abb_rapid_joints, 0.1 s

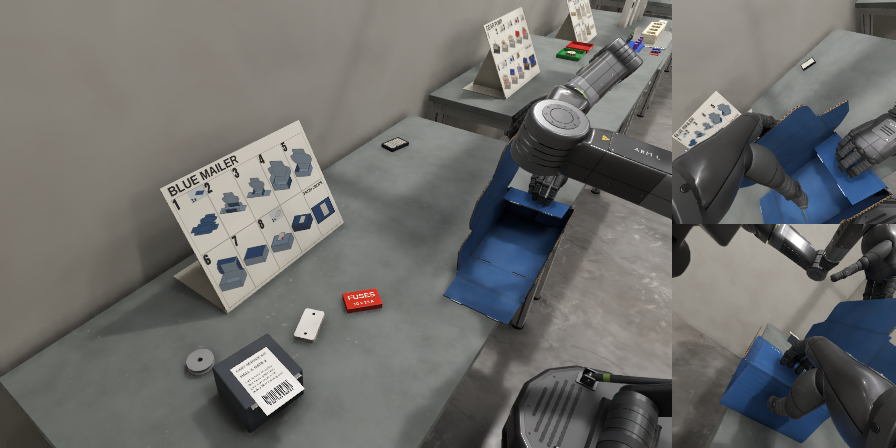R joints 20 38 -20 102 110 -73 -71, 376 -111 858, -2 59 -80, -2 80 59, 54, tips 15 14 124, 21 81 125, 4 85 126, -13 80 122, -28 82 110. L joints 104 16 -79 111 69 -100 88, 418 -28 1064, -4 0 -100, -100 6 4, 96, tips 15 12 123, 21 -106 124, 4 -106 125, -13 -107 122, -28 -104 102. Torso joints 271. Base. Camera 197 1049 1550, 48 -64 -60, -79 -61 1
T_ROB_R: MoveAbsJ [19.6,37.9,-20.5,102.3,109.7,-72.7,-70.5], vmax, fine, tool0;
T_ROB_R: g_MoveTo 53.9;
T_ROB_R: Set_thumb [15.3,14.0,124.4];
T_ROB_R: Set_index [21.2,80.9,125.2];
T_ROB_R: Set_middle [4.0,84.9,125.8];
T_ROB_R: Set_ring [-12.7,80.1,121.8];
T_ROB_R: Set_little [-27.8,82.3,109.5];
T_ROB_L: MoveAbsJ [103.7,15.6,-78.9,111.1,69.3,-99.7,88.2], vmax, fine, tool0;
T_ROB_L: g_MoveTo 96.0;
T_ROB_L: Set_thumb [15.4,12.2,122.5];
T_ROB_L: Set_index [21.2,-105.7,123.8];
T_ROB_L: Set_middle [4.1,-106.3,125.0];
T_ROB_L: Set_ring [-12.5,-106.8,121.8];
T_ROB_L: Set_little [-28.3,-104.5,102.2];
Set_torso [271.3];
Set_base [0.0,0.0,0.0];

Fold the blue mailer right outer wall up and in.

T_ROB_R: MoveAbsJ [22.4,38.8,-24.1,104.4,103.6,-71.9,-65.6], vmax, fine, tool0;
T_ROB_R: g_MoveTo 48.4;
T_ROB_R: Set_thumb [15.3,19.0,123.9];
T_ROB_R: Set_index [21.2,78.2,125.2];
T_ROB_R: Set_middle [4.0,82.6,125.1];
T_ROB_R: Set_ring [-12.7,78.5,121.8];
T_ROB_R: Set_little [-27.8,80.0,109.6];
T_ROB_L: MoveAbsJ [103.9,15.8,-79.6,112.7,69.8,-99.6,90.0], vmax, fine, tool0;
T_ROB_L: g_MoveTo 95.5;
T_ROB_L: Set_thumb [15.3,12.1,122.6];
T_ROB_L: Set_index [21.2,-106.2,124.5];
T_ROB_L: Set_middle [4.2,-106.3,125.0];
T_ROB_L: Set_ring [-12.5,-107.3,121.8];
T_ROB_L: Set_little [-28.2,-104.0,102.5];
Set_torso [274.3];
